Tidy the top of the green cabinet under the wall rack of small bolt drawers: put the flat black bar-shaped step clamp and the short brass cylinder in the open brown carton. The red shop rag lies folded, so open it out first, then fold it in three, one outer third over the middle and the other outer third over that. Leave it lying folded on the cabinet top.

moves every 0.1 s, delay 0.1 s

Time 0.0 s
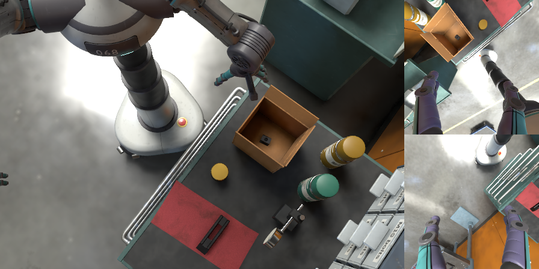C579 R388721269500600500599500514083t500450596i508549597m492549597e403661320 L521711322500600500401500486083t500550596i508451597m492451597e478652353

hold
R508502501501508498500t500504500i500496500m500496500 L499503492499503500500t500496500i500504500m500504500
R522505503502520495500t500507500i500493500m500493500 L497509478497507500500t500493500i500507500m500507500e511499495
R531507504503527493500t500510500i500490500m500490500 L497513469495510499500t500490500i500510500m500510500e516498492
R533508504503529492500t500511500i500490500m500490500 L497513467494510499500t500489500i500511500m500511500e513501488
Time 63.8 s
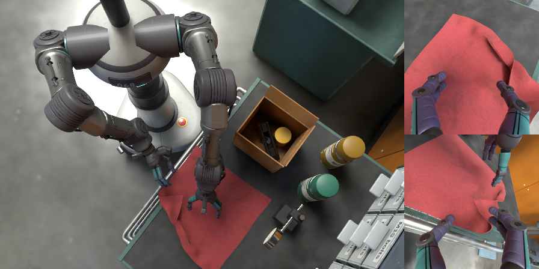C579 R478804280553554434479433428046t500471596i508528597m492528597e427733312 L503802259494585448402506521066t500539596i508462597m492462597e508729324

R489497493485491518500e498498500 L505513527517504497500t500503499i500497499m500497499
R491499492485492517500e498501498 L506519516511503498500e509509496
R495504489485492518500e502507496 L505518508506502499500e507511494
R499508487486492517500e505511495 L503513503503500500500
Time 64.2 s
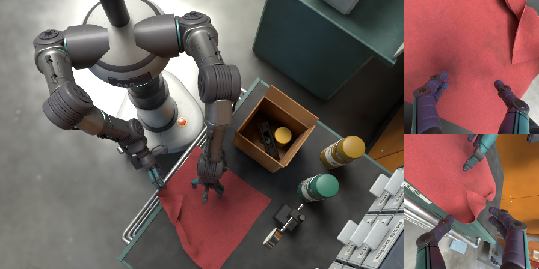C579 R473803277547552429508417445046t500471596i508528597m492528597e427732313 L505808272496596472404504528063t500538596i508463597m492463597e511729324

R501506492492495510500e503508496
L500502500
R500500500
R500500500500500500500
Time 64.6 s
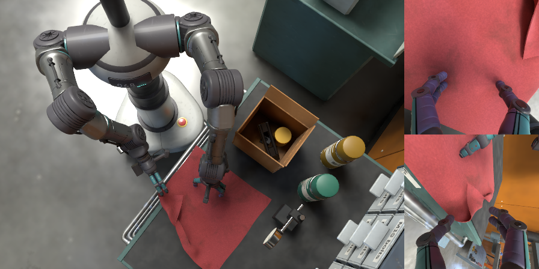C579 R473805273545550426526413457046t500471596i508528597m492528597e428735311 L506812273496597475404503529066t500539596i508462597m492462597e512731323

hold
L500501500
L500502500
hold
L500503500
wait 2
R502500493e496504496
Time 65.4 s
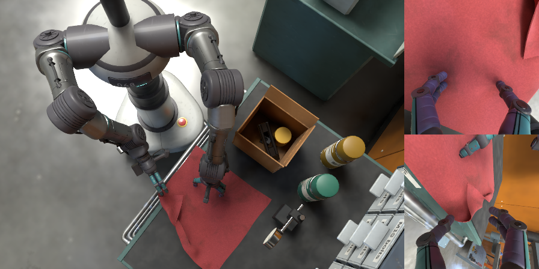C579 R473805273545550426526413457046t500471596i508528597m492528597e428735311 L506812273495597474404503529066t500539596i508462597m492462596e512731323

R504500486e492507492
R504500484e494507493
R504500485 L500502500
R505500486 Lm500500501
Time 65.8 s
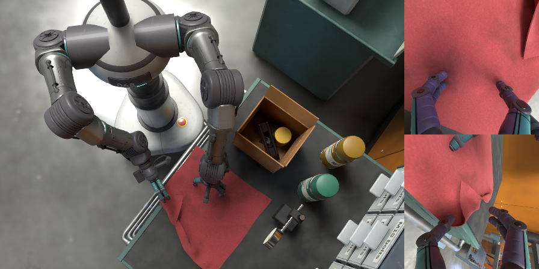C579 R474805268545550426526413457046t500471596i508528597m492528597e426737309 L506812273495597475404503528066t500539596i508462597m492462596e512731323

R505499487
R504499488
R504500488
R504499488500499500500
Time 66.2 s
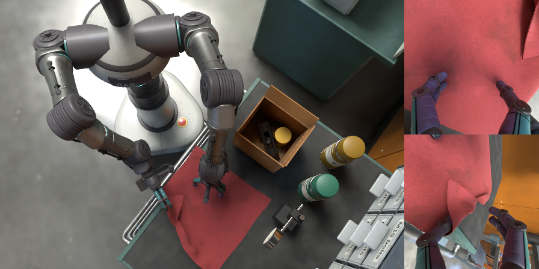C579 R476805262545550426526413457046t500471596i508528597m492528597e427739308 L506812273496597475404503528066t500539596i508462597m492461597e512731323

R502497488500498500500
R498493488500496500500 Lt500499500
R495490487500494500500 Lm500501500
R492489486500492500500
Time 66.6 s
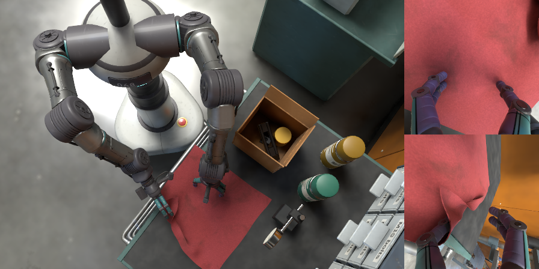C579 R476803256548550428528413459046t500471596i508528597m492528597e425740307 L506812273496597475404503528066t500539596i508462597m492461597e512731323

R490490486500492500500
R489493486499492499500
R487496486498491498500
R485499485498491498500 Lt500499501
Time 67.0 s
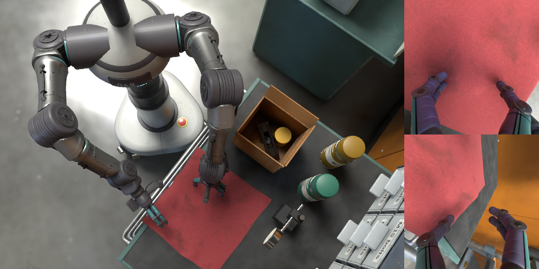C579 R472800250557549434532413463046t500471596i508528597m492528597e416741304 L506812273496597475404503528066t500539596i508462597m492461597e512731323

R485502486499492498500
R485504486499493499500
R485505487498494499500
R485506487498494498500 Lm500502500
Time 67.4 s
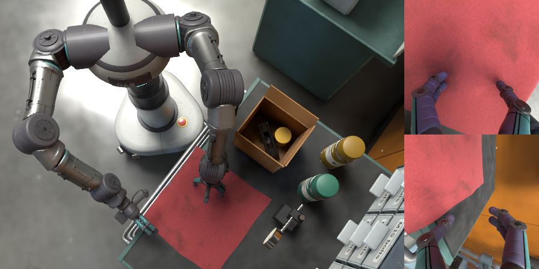C579 R465801244566546440534411469046t500471596i508528597m492528597e403749300 L506812273495597475404503529066t500539596i508462597m492461597e512731323

R486506488499495498500
R490504492
R497501497500499500500 L500503500t500498500
hold
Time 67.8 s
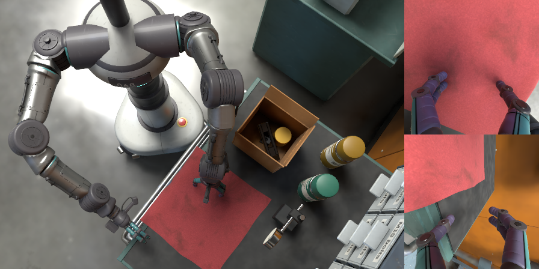C579 R460803240570544443534410472046t500471596i508528597m492528597e395759299 L506812273495597475404503529066t500539596i508462597m492462597e512731323

L500502500
R500500501 L499500501499501498500i500502500m500503500
R496499505 L496492503495509492500t500495500i500506500m500506500
R492498509 L492483506492517486500m500506500
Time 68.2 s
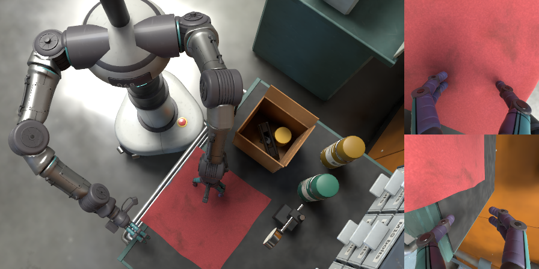C579 R460803240570544444534410472046t500471596i508528597m492528597e395759299 L505811273497596473405505531064t500538596i508463597m492463596e511731323

R490499511 L489481509490520483500i500506500m500506500
R490499511 L488485512490520482500t500498500i500505500m500505500
R492500511 L486490514490520482500t500498500i500504500
R493501511 L484494515490519483500t500497500
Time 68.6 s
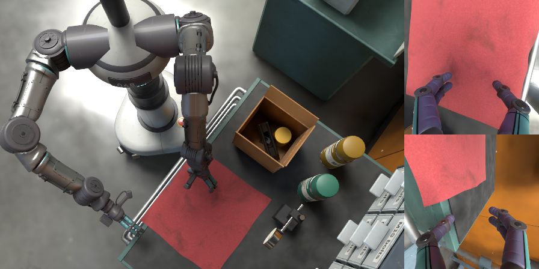C579 R456802245570544443534410472046t500471596i508528597m492528597e390756300 L501804277511590458423534554053t500534596i508470596m492470596e497722328

R495502509499500499500 L487496512493515487500t500496500
R498502507 L491497508495511492500t500498500e476501509
R499502505499499499500 L493499507496508494500t500486499i500512499m500512499e492498506
R499501505499499499500 L494499507496508493500t500500501i500501500m500501500e498497505
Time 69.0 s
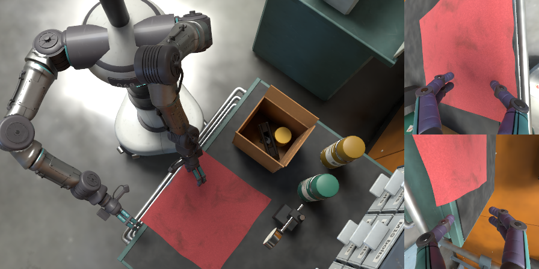C579 R454803249571542443533409473046t500471596i508528597m492528597e387755301 L496802281516583446444553564048t500531596i508471597m492471596e477721333

R499501506 L493498508496509492500t500497500i500502500m500502500e498497505
R499503508499499498500 L490497511493513489500t500504500i500495500m500495500e497496506
R498505511498499497500 L487497515491517485500i500496500m500497500e496497506
R498506513498499498500 L486500516490513484500t500502500e497500502
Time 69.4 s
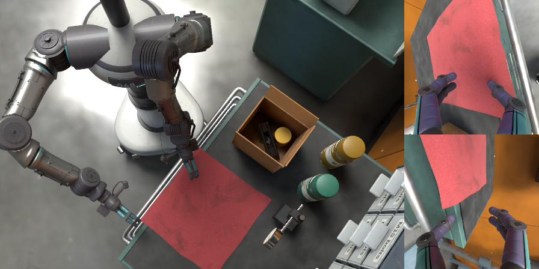C579 R454804251572540444532409475046t500471596i508528597m492528597e384757302 L493802285518576438459563566041t500527596i508475596m492474596e476720336

R499506513498499498500 L487503517490505485500e498505495
R500507512498499497500 L490506517489493488500e498512487
R501507511498499497500 L492509516487482490500e498520479
R503507508 L494511516487476492500e500529473
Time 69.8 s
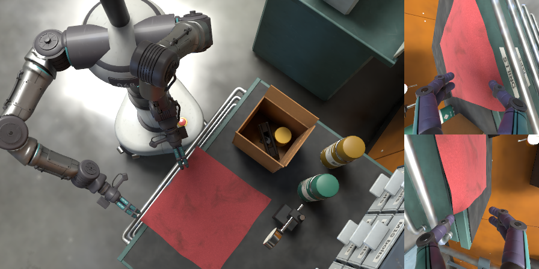C579 R454807257575535443528406479046t500471596i508528597m492528597e381761303 L487803293532558425479581554046t500529596i508472596m492472596e475722334

R505508506 L496513516487475492500e502538469
R506508504 L499518513487475492500e503548468
R506507503 L502521509488477493500e504552473
R504504501 L502514504492486495500e501533486
